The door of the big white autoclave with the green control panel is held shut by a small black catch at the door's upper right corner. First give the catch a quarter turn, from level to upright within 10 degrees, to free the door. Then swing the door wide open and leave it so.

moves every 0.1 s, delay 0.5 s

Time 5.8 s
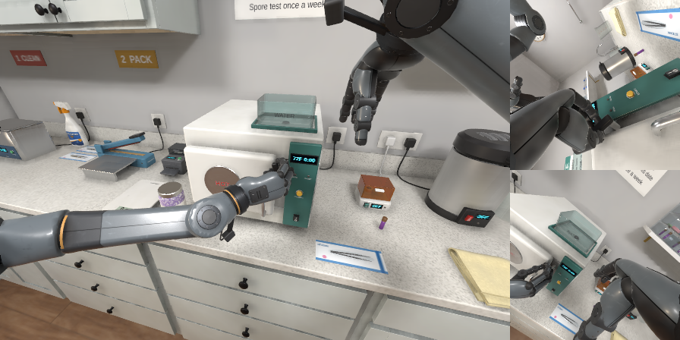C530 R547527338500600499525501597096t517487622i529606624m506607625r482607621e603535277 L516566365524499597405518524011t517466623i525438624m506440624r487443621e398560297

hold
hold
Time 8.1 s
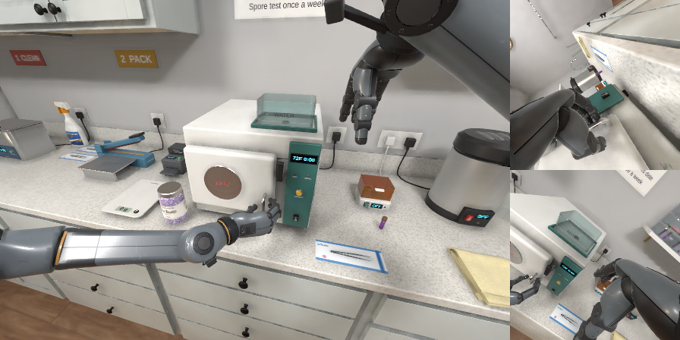C530 R547527338500600499525501597096t517487622i529606624m506607625r482607621e603534278 L507599366520514597402500520029t516476623i526430624m506430624r485430621e396562295

Lt500497500i500504500m500504500r501506500
Lt500497500m500504500r501506500
Lt500497500i500504500m500504500r501506500
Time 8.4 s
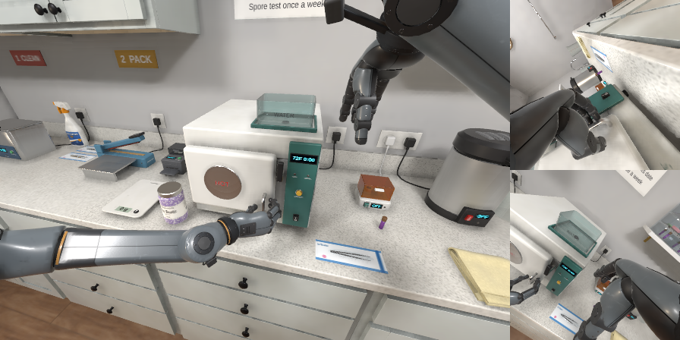C530 R547527338500600499525501597096t517487622i529606624m506607625r482607621e603534278 L508599365520514597402500521029t516476623i526431624m506430624r485430621e396562295

Lt500497500i500504500m500504500r501506499
Lt500497500i500504500m500504500r501506499
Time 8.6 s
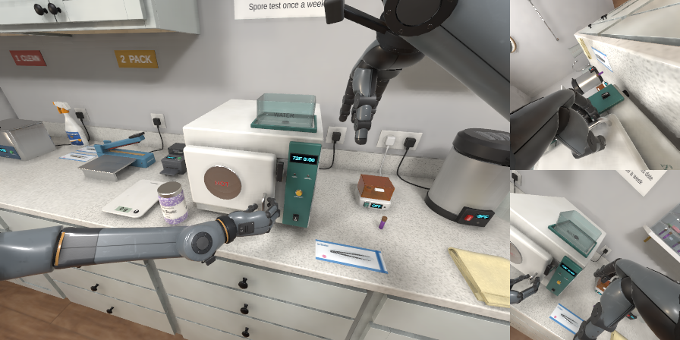C530 R547527338500600499525501597096t517487622i529606624m506607625r482607621e603534278 L507599366523514596403500523024t517474623i525433624m506433624r486434621e396563294

Lt500497500i500504500m500505500r500505500
L499500498t500496500i500504500m500505500
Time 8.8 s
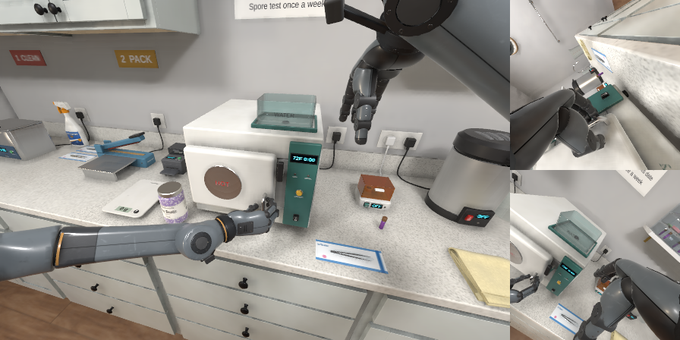C530 R547527338500600499525501597096t517487622i529606624m506607625r482607621e603534277 L507599367524514596403500524020t517472623i525435624m506435624r486437621e396563294

L497500494500501500500t500496500i500504500m500505500r500502500
L495499488500503500500t500496500i500504500m500505500
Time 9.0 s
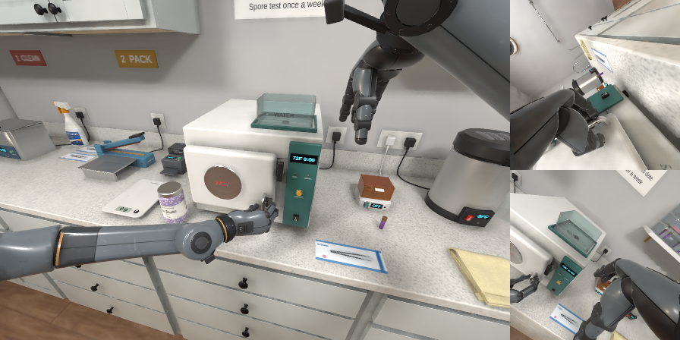C530 R547527338500600499525501597096t517487622i529606624m506607625r482607621e603534278 L507599367524514596403500524015t517470623i525438624m506438624r486442621e396563294

L490499481501505500500t500496500i500499500m500504500e489488487
L484500474502506500500t500496500i500499500e486480482
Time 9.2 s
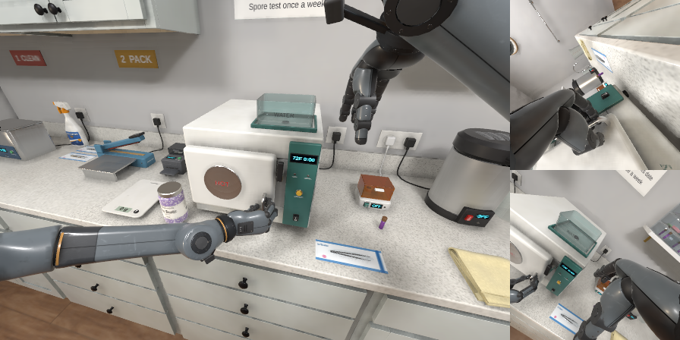C530 R547527338500600499525501597096t517487622i529606624m506607625r482607621e603534277 L507599367524514596403500524011t517468623i525440624m506441624r487446621e396563294

L478500467502508499500t500496500e486470478
L472500463503510498500t500496500
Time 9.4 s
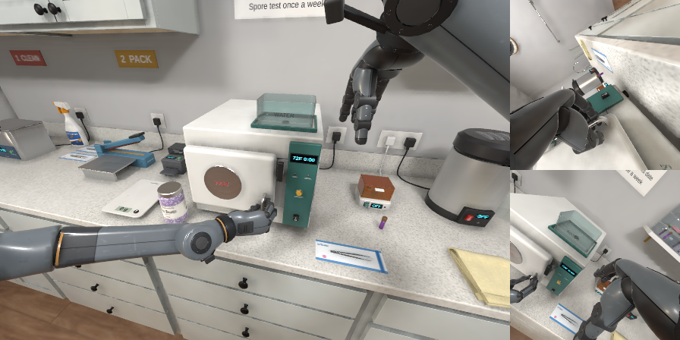C530 R547527338500600499525501597096t517487622i529606624m506607625r482607621e603534277 L507599366524514596403500524007t517466623i524442624m506443624r487447621e395563294

L466499464504510498500t500498499i500504499m500501500
L462500465505510498500t501490496i499509497m500504498r500504498
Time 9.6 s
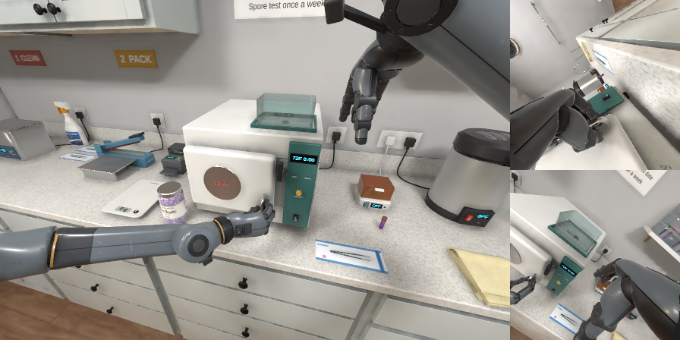C530 R547527338500600499525501597096t517487622i529606624m506607625r482607621e603534277 L506599364526514595404500526003t517464623i524443625m506446625r487447622e394562292

L459499469506511497500t503481491i499514495m500507497r500505498
L456499473506511496500t503476488i499516493m500508496r500506497
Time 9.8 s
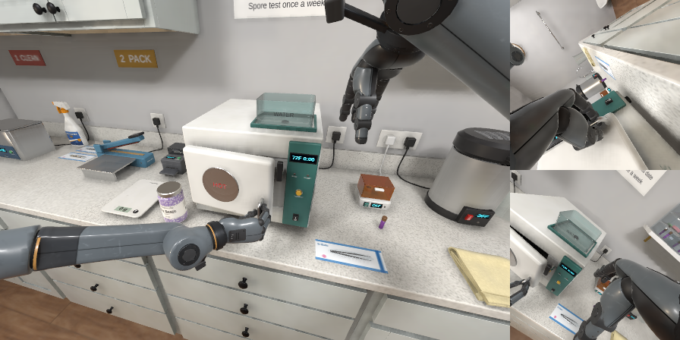C530 R547526338499600499525501597096t517487622i529606624m506607625r482607621e603534277 L503599359530513594405500531000t517462623i524442625m506448625r487447622e391558288

L453499478506511496500
L451499483505511495500m500508496
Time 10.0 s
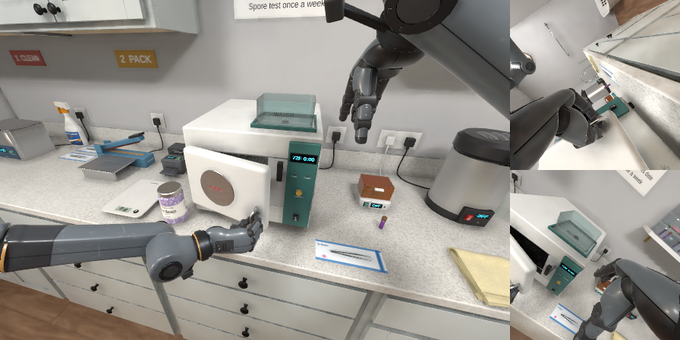C530 R547526338500600499524501597096t517487622i529606624m506607625r482607621e603534278 L496599348539509592408500539000t517459623i525441625m506448625r487446622e386546279

L450499487505511495500i499514494r500503499
L449499491505510495500
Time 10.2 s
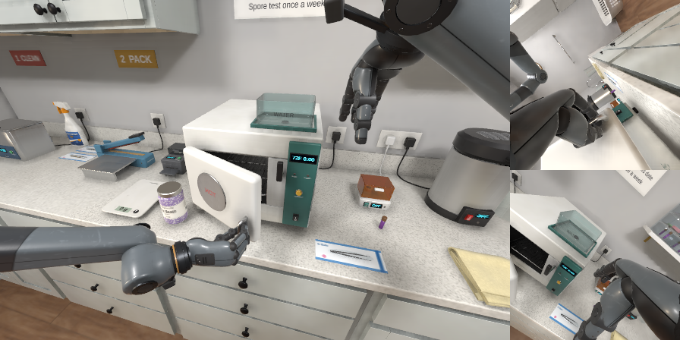C530 R547526338499600499524501597096t517487622i529606624m506607625r482607621e603534278 L490599342544506589410500545000t517457622i524443625m506449625r487446622e385542275

L448498496505510495500
L448499500504510495500
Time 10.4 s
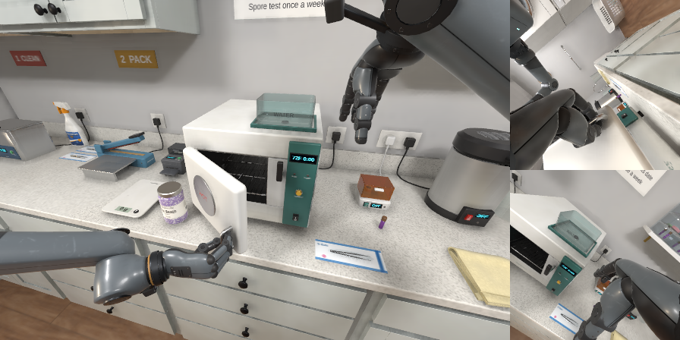C530 R547526338499600499525501597096t517487622i529606624m506607625r482607621e603534278 L479599334554499584416499554000t517454621i524446624m506450624r487447621e385533266

L448499505503510496500r500504499
R500500500 L450499508503510497500
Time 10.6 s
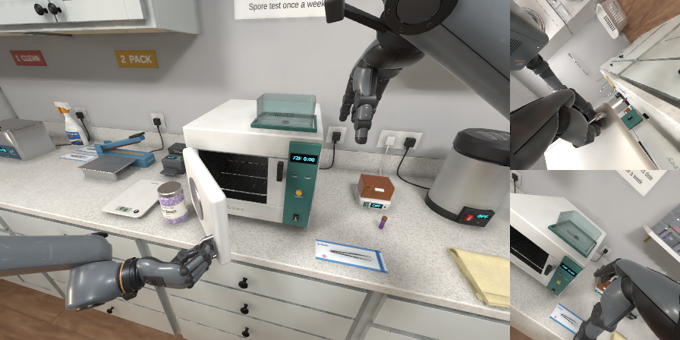C530 R547526338499600499525501597096t517487622i529606624m506607625r482607621e603534278 L468599329561495579421500561000t516454621i524446624m506450624r487448621e385530263

L457499511502509497500m500507496
L465499512500507498500m500507496r500503498
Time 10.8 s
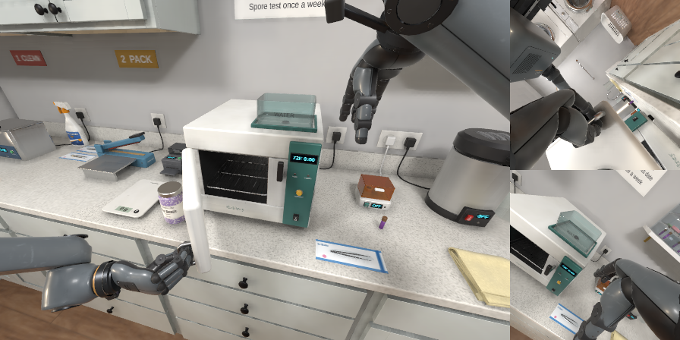C530 R547526338500600499525501597096t517487622i529606624m506607625r482607621e603534278 L457599327567490574426500567000t516454621i524446624m506450624r487448621e385530262

L475498510500505499500r500504498
L485498507r500503499
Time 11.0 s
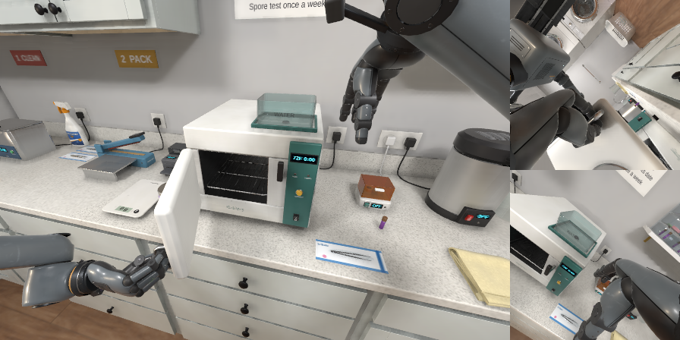C530 R547526338500600499525501597096t517487622i529606624m506607625r482607621e603534278 L446599326572486568431500573000t516454621i524446624m506450624r487448621e385531263

L493498504500501499500
hold
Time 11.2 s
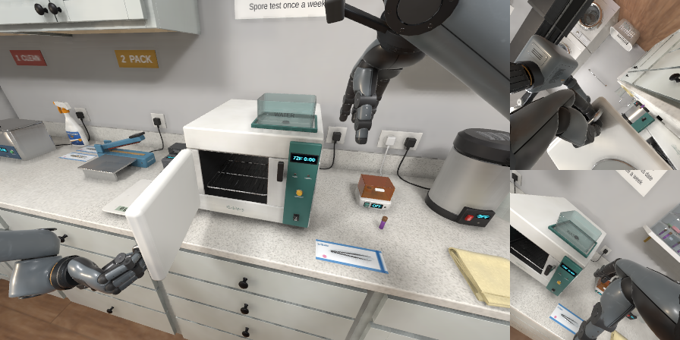C530 R547526338500600499525501597096t517487622i529606624m506607625r482607621e603534278 L435599328577484562437499578000t516454621i524446624m506451624r487449621e384535266

hold
hold
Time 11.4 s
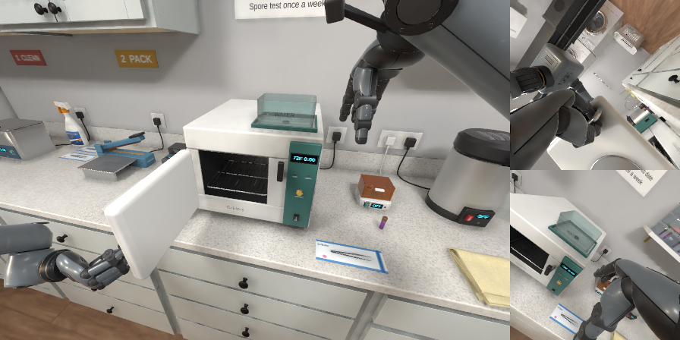C530 R547526338500600499525501597096t517487622i529606624m506607625r482607621e603534277 L430599329579483558441500581000t516454621i524446624m506451624r487449621e384536267

hold
L497499500t503484492i499511495m500504497r500500499
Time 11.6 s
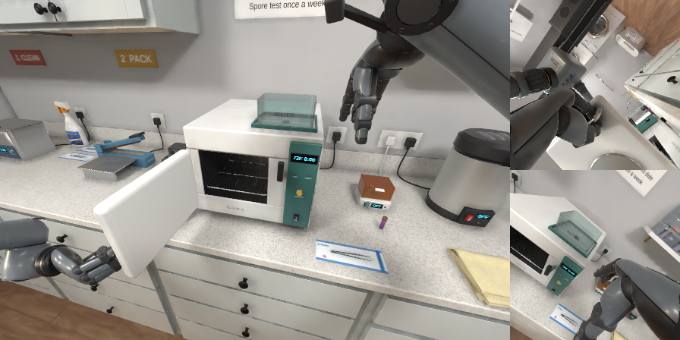C530 R547526338500600499525501597096t517487622i529606624m506607625r482607621e603534277 L426599330581483556443500582000t516454621i524446624m506451624r487450620e384538268

L494499500t501502499i500496499m500490500r499490501
L492500499t501523503i502479502m500479502r498477502
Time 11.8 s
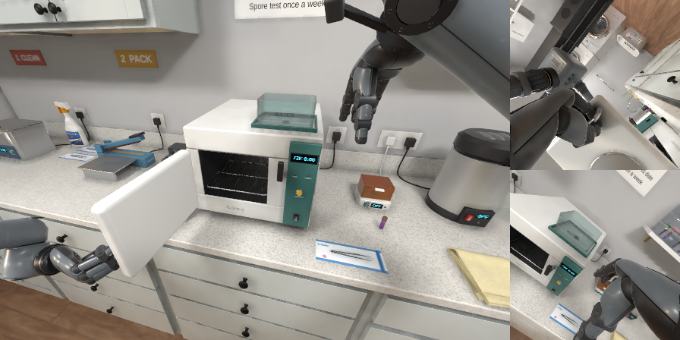C530 R547526338500600499525501597096t517487622i529606624m506607625r482607621e603534277 L425598331581483556443500582000t516454621i524446624m506451624r487449621e384539268

L492500497500500500500t500531503i502475501m500475502r498476501
L491500494t500528503i502478501m500479501r498480500
L489499492i501487499m500486499r499488498
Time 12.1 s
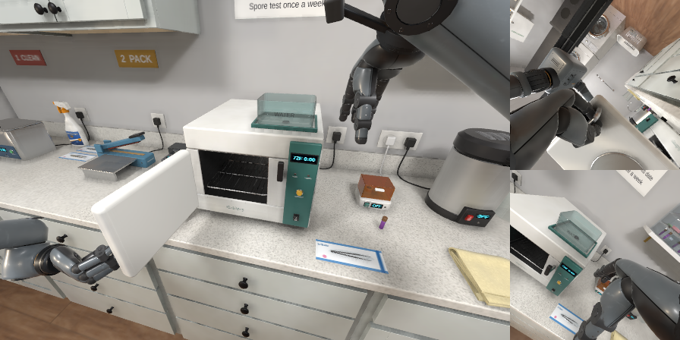C530 R547526338500600499525501597096t517487622i529606624m506607625r482607621e603534277 L425598331581482556443500582000t517454621i524446624m506451624r487449621e384539268

R501499498 L486500489500497500500t500506500m500486498r499490498
L483502485500494500500i500500499m500495500r500496499
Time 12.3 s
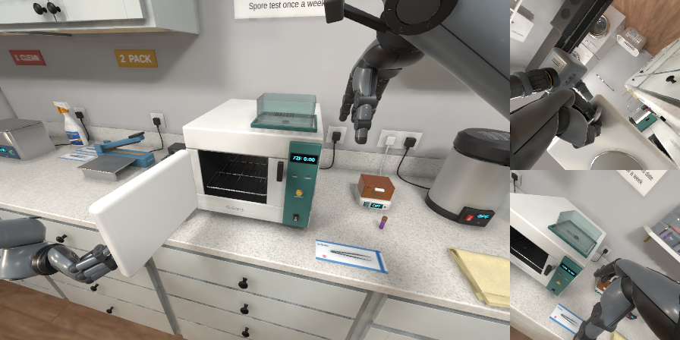C530 R547527338500600499525501597096t517487622i529606624m506607625r482607621e603534277 L423599331581483556443500582000t517455620i524443623m506447623r487444621e384539268

L481500478500491500500i500503500m500500501r500500501
R500500500 L482497473500490500500r500503501
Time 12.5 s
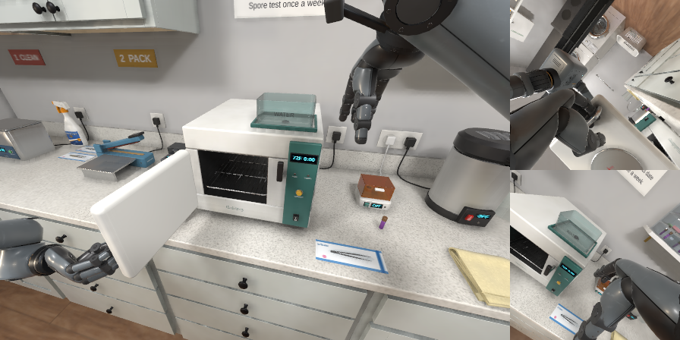C530 R547527338500600499524501597096t517487622i529606624m506607625r482607621e603534277 L421599330581483556443500582039t517480624i526423625m506427625r485425622e384539268

L486496474500490500500
L492495479500491500500
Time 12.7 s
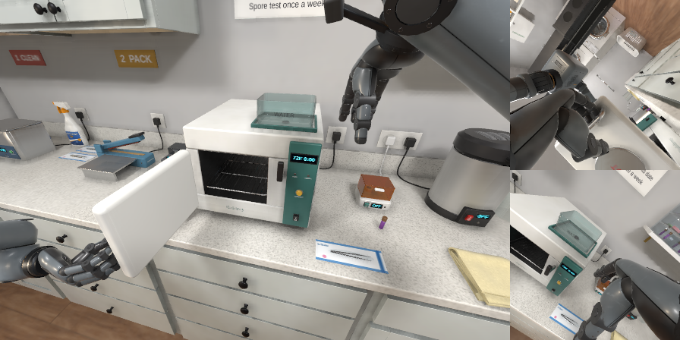C530 R547526338500600499524501597096t517487622i529606624m506607625r482607621e603534278 L419599329580483557442500582049t517485624i527418625m506422624r484420621e384539269

L497497488500495500500
hold
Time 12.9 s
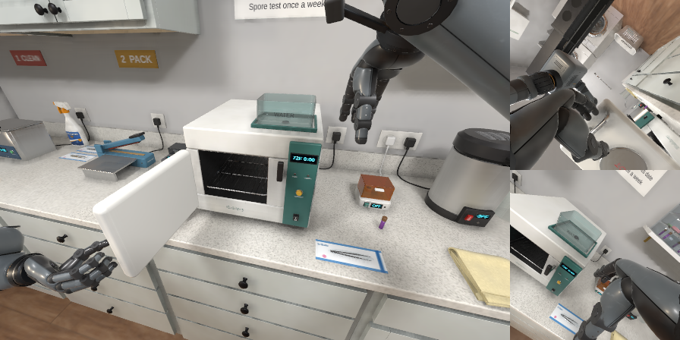C530 R547526338500600499525501597096t517487622i529606624m506607625r482607621e603534277 L414599324576483563436500577052t517486624i527418624m506417624r484417621e384536265

hold
hold
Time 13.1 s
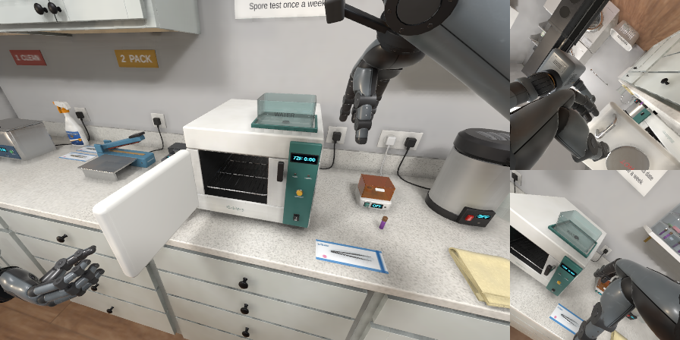C530 R547526338500600499525501597096t517487622i529606624m506607625r482607621e603534278 L410598319571483569430500572051t517487624i527420624m506419625r484419621e385531262

hold
hold
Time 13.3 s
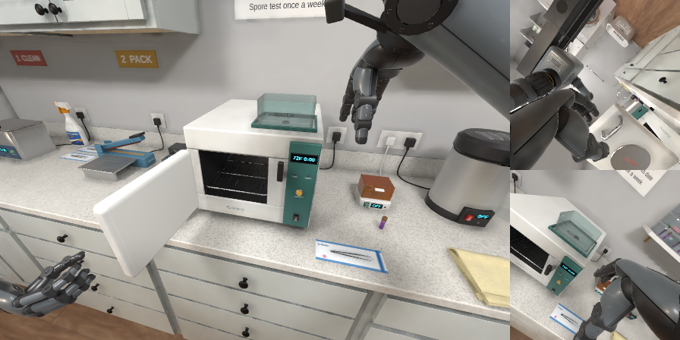C530 R547526338500600499525501597096t517487622i529606624m506607625r482607621e603534278 L409597316567483572427499568050t517487624i527420624m506419625r484420621e385529261

hold
hold
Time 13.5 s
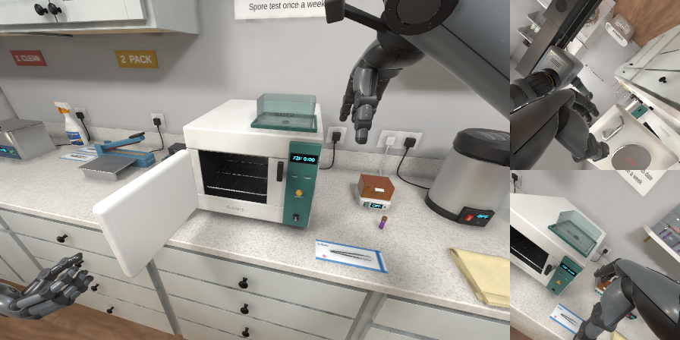C530 R547526337500600499525501597096t517487622i529606624m506607625r482607621e603534277 L409597316567483572427500568050t517487624i527420624m506419625r484420621e385529260

hold
hold
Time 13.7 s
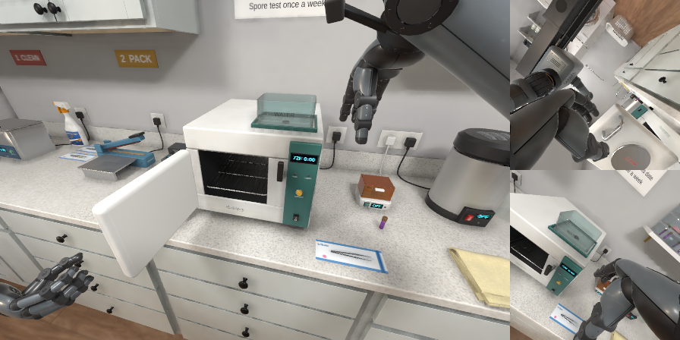C530 R547526337500600499525501597096t517487622i529606624m506607625r482607621e603534277 L409597316567483572427500568050t517487624i527420624m506419625r484420621e385529260

hold
hold
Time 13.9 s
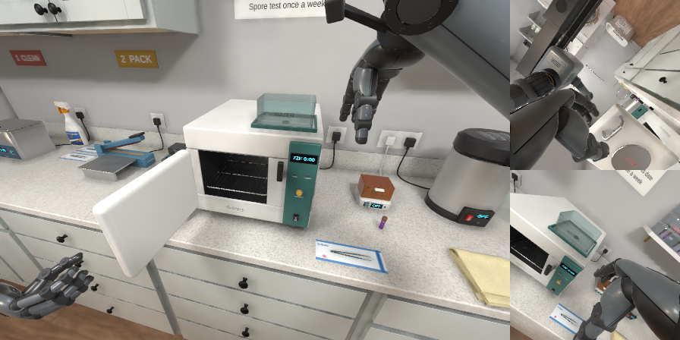C530 R547526338500600499525501597096t517487622i529606624m506607625r482607621e603534278 L409597316567483572427500568050t517487624i527420624m506419625r484420621e385529261

hold
hold
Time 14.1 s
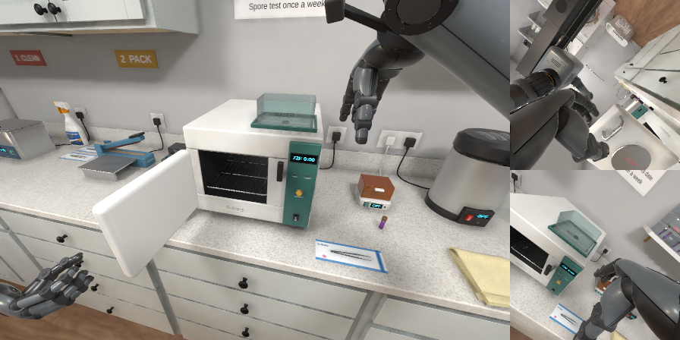C530 R547526338500600499525501597096t517487622i529606624m506607625r482607621e603534277 L409597316567483572427500568050t517487624i527420624m506419625r484420621e385529261

hold
hold
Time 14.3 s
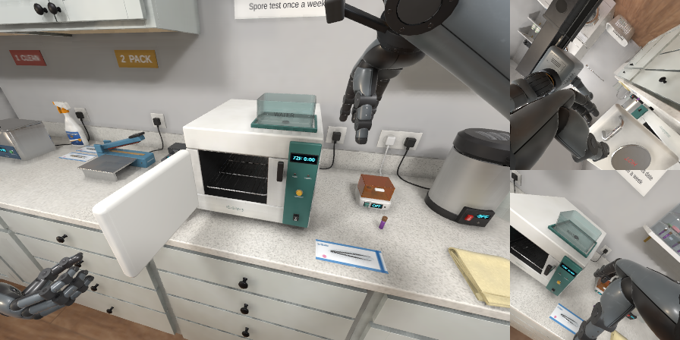C530 R547526338500600499525501597096t517487622i529606624m506607625r482607621e603534277 L409597316567483572427500568050t517487624i527420624m506419625r484420621e385529261

hold
hold
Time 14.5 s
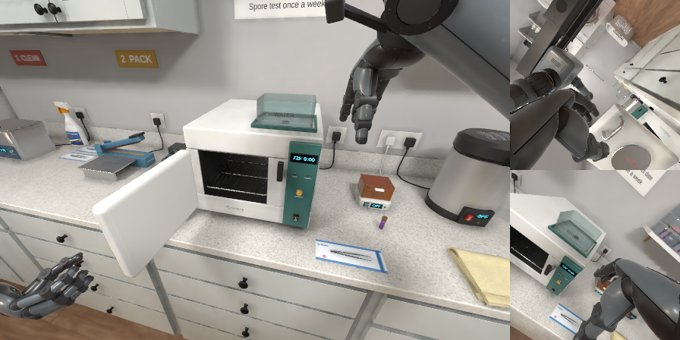C530 R547526338500600499525501597096t517487622i529606624m506607625r482607621e603534278 L409597316567483572427500568050t517487624i527420624m506419625r484420621e385529261

done
